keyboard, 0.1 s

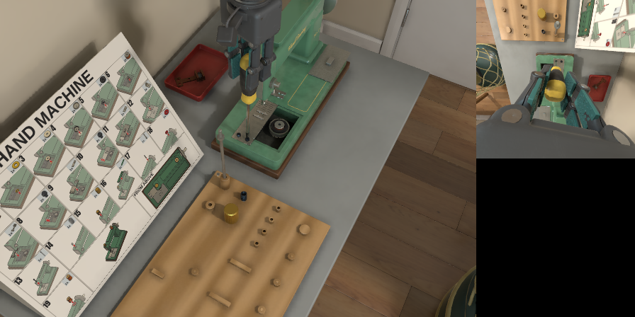R 15 593 595, 0 100 0, -70 0 71, 28. Base. Camera 840, -1 82 57, 100 1 0

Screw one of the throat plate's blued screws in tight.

> q11 x28
